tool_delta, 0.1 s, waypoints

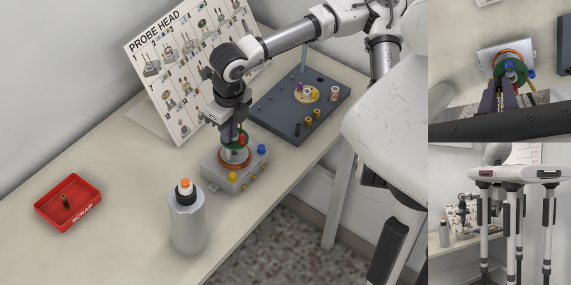R 19 1111 987, 0 100 0, 64 0 77, 11. Base. Camera 1258, -1 76 65, 100 1 0

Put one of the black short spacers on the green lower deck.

R500500500500499499514 B501500500
